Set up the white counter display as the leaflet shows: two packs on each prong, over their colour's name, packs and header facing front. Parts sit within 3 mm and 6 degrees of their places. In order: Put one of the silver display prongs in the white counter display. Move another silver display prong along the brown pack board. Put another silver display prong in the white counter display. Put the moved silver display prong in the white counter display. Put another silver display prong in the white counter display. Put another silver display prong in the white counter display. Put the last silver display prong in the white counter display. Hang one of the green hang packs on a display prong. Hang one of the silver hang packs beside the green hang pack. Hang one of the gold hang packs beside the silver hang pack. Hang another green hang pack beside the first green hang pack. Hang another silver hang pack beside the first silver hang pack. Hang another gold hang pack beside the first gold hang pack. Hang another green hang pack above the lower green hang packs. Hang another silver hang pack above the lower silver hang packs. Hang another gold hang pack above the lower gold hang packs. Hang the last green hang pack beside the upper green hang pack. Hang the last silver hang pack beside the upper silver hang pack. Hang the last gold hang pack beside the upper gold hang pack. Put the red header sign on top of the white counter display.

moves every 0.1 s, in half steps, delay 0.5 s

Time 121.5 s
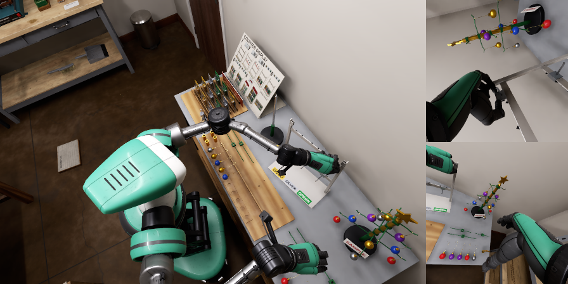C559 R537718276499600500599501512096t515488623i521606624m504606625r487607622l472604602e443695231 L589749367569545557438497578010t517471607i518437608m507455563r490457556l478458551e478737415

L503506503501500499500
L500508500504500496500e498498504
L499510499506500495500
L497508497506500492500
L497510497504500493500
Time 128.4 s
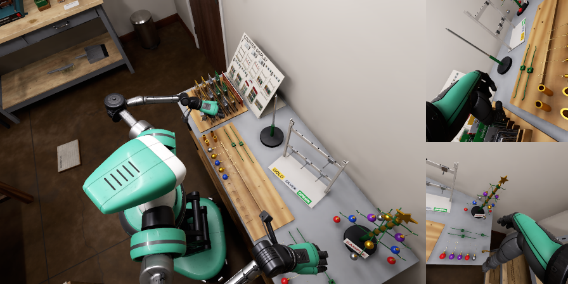C559 R537718276499600500599501512096t515488623i521606624m504606625r487607622l472604602e443695231 L465797464529594515408524530014t517474607i518433608m506456574r490460566l479461560e353735441

L471544522493496504500
L488534511496498504500
L498522504
L501510501
hold
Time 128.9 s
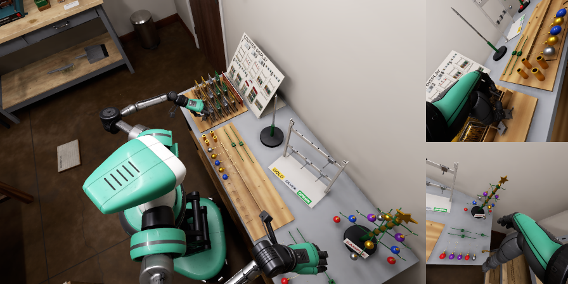C559 R537718276500600500599501512096t515488623i521606624m504606625r487607622l472604602e443695231 L445808475525597505405523523014t517474607i518433608m506456574r490460566l479461560e347744433

L500500500
hold
hold
L501510501t500495500i500505500
L503520500t500497499i500503499r500500499l500500499
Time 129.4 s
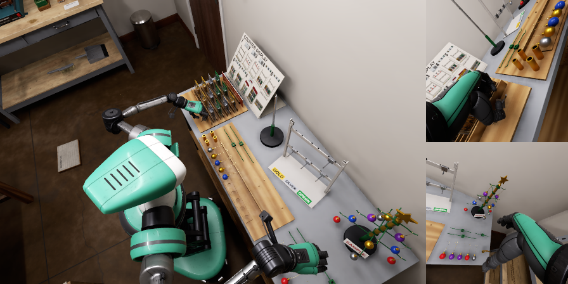C559 R537718276500600500599501512096t515488623i521606624m504606625r487607622l472604602e443695231 L444814477523597504405522522014t517474607i518433608m506456574r490460566l479461560e348746434

L503524500i500502500r501500500l501500500
L504522502t500501499i500502499r501500500
L504516502t501497498i501505498m500500498r500500498l500500499
L503512500t500497500i500502500m500500501r499500500l499500500
Lt500498500i500502500m500499500r499500500l500500499
L500502500t500500501i500499501m500500501r500500501l500500501
Lt500499500i500502499l501500500
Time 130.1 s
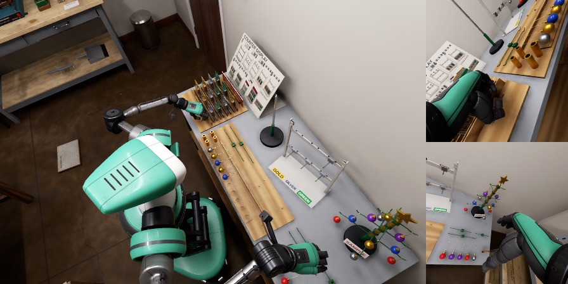C559 R537718276500600500599501512096t515488623i521606624m504606625r487607622l472604602e443695231 L444818477523597504405521522009t517470606i518436608m506456574r490460566l479461560e349748436

Lt500500501i500500501
hold
hold
hold
Lt500495500i501506500
hold
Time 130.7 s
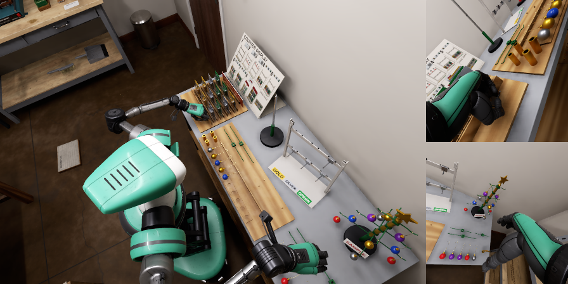C559 R537718276500600500599501512096t515488623i521606624m504606625r487607622l472604602e443695231 L445821477523597504405521522005t517468607i518438608m506457574r490460566l479461559e349749436

Li500506500
Li500506499
Lt500499500
Lt500499500
Lt500498500i500502500
Lt500496500
Lt500500499i500501500
Lt501498498i501503498
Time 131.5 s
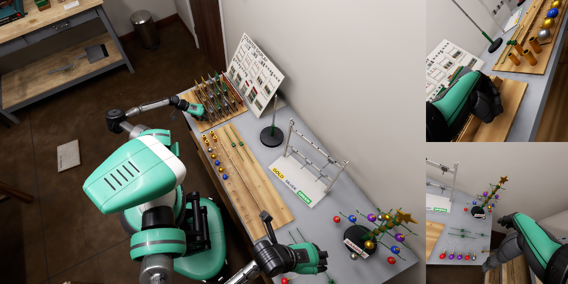C559 R537718276500600500599501512096t515488623i521606624m504606625r487607622l472604602e443695231 L445821477523597504405521522000t517463607i519447608m506457574r490460566l479461559e349749436

Lt501495496i501506496m500500497r500500497l500500498
Lt501493496i501507495
Lm500500497r500500497l501500497
Lt501492496m500500497r500500497
Lm500500497r500500497l501499498
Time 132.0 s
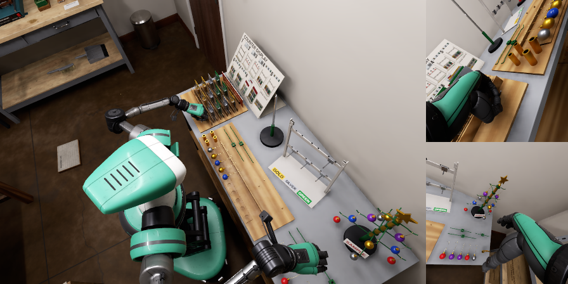C559 R537718276500600500599501512096t515488623i521606624m504606625r487607622l472604602e443695231 L445821477523597504405521522000t517462606i519448608m506457574r490460566l479461559e349749436

Lm500500497r500500497l500500498
hold
Lm500500497r500499497l500500498
hold
L500498500t501493496i502508495m500500497l500499498
L500494500
